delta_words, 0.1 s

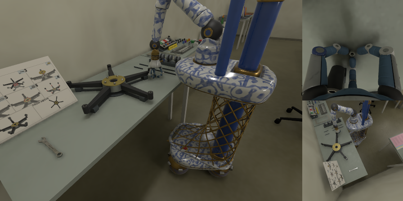R 17 517 1082, 0 100 0, 21 0 -98, 24, tips 0 -20 132, 17 10 132, -18 10 132. Base. Camera 1296, -2 56 83, 100 3 0

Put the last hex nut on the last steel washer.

R down 3 close 5t500503501i497498501m503499501 B500500500
